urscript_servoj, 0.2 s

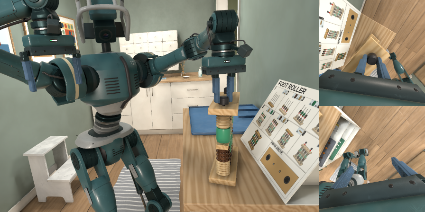R joints 17 119 20 123 -45 102 -141, 259 -325 346, 0 0 -100, 0 -100 0, 110. L joints 107 0 -92 45 -77 101 6, 565 12 264, 0 1 -100, -65 -76 -1, 28. Torso joints 406. Base. Camera 841 -560 408, -66 71 -25, 74 67 -7
servoj([0.2896, 2.0820, 0.3412, 2.1432, -0.7861, 1.7790, -2.4685]) # right
rq_move(0) # right
servoj([1.8689, -0.0024, -1.6018, 0.7842, -1.3416, 1.7608, 0.0977]) # left
rq_move(190) # left
set_torso([0.406])
set_base([0.000, 0.000, 0.0000])

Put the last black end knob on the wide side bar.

servoj([0.2869, 2.0815, 0.3402, 2.1409, -0.7881, 1.7787, -2.4708]) # right
servoj([1.8548, -0.0079, -1.5804, 0.7689, -1.3603, 1.7620, -0.3424]) # left
rq_move(254) # left
